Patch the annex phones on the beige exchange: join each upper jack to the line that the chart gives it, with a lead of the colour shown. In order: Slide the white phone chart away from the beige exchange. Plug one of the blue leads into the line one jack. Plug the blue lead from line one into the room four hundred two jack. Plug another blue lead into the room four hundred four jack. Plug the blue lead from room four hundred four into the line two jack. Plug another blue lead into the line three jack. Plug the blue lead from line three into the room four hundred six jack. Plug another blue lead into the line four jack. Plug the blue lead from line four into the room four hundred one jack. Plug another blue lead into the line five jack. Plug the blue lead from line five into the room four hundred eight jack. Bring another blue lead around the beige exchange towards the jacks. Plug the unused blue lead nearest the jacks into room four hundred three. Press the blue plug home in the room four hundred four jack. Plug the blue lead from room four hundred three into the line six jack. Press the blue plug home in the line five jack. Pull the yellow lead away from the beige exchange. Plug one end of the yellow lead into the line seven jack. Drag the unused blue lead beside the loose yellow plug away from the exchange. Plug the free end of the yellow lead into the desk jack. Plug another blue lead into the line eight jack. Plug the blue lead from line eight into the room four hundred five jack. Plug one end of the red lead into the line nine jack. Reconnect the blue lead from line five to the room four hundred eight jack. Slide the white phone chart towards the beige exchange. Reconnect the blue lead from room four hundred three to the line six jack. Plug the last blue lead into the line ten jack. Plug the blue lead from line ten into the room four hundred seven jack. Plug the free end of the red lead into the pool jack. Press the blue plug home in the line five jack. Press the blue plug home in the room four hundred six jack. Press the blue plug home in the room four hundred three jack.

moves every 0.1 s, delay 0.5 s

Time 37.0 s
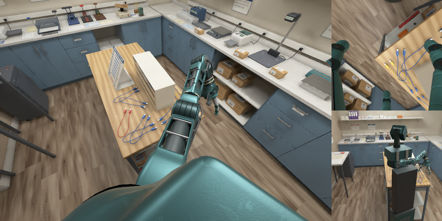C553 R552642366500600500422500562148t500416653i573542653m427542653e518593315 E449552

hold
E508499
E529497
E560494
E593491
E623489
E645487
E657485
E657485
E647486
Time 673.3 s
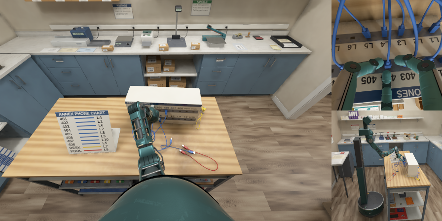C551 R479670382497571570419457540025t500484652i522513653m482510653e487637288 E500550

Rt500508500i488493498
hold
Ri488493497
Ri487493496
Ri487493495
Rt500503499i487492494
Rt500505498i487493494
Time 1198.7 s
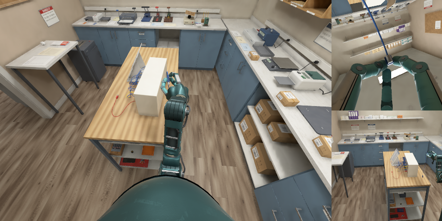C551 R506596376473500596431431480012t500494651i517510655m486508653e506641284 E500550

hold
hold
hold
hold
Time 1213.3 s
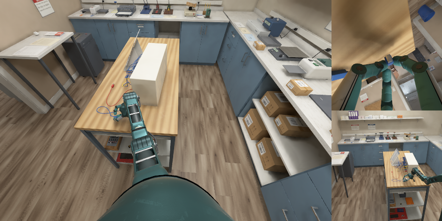C551 R423665373423563508438429465012t500494651i518510655m486508653e480624301 E500550

hold
hold
hold
hold
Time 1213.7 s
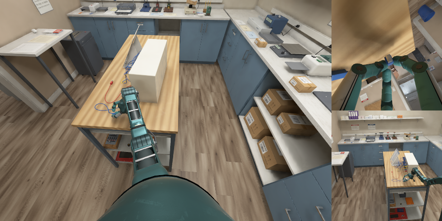C551 R423658373423563508438429465012t500494651i518510655m486508653e479623302 E500550

R500501500498501500500
R500501500496503499500
R500500501494505499500
R500500501493506500500
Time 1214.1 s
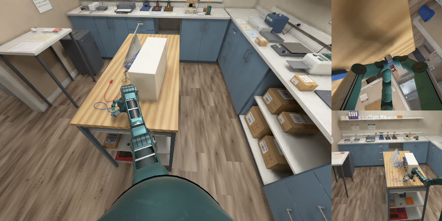C551 R423655373423563508439429465012t500494651i518510655m486508653e479622303 E500550

R501501501492507501500
R502501501491507501500
R501501500491506500500
R501501500491506500500
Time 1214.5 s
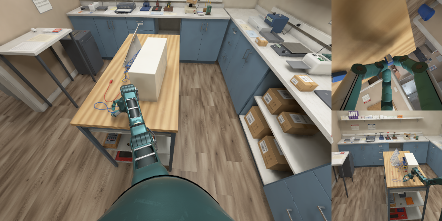C551 R423655373424564508437428469012t500494651i518510655m486508653e479621303 E500550

R500501501491507501500
R501501501491507502500
R501501500492506502500
R501501501492506502500
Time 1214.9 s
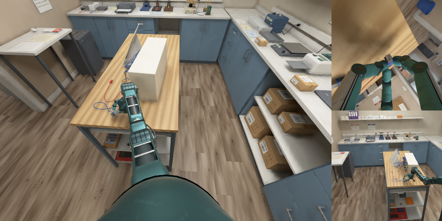C551 R423656374424564507436425484012t500494651i518510655m486508653e479619306 E500550

R501501501492507502500
R501501501492507502500
R501502500492506503500
R501503500492506503500
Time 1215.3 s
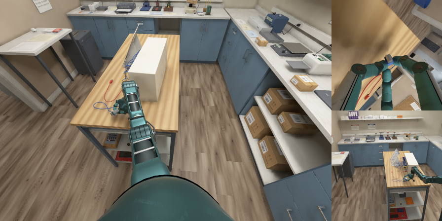C551 R424656374423564506436423500011t500494651i518510655m486508653e478615309 E500550

R501503500492507503500
R501503500492507503500
R501503500492506504500
R501503500492506504500
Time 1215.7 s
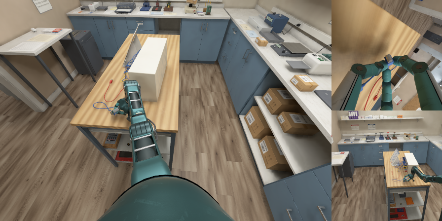C551 R424657374422562507439422515011t500494651i518510655m486508653e479612311 E500550

R501503500494505503500
R500502500496503502500
hold
R500500500
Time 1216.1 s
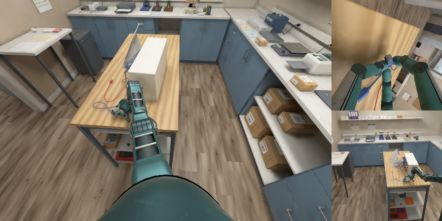C551 R424658374420560507445422530011t500494651i518510655m486508653e480610312 E500550

hold
hold
R500500499499501501500
R500500499497502502500
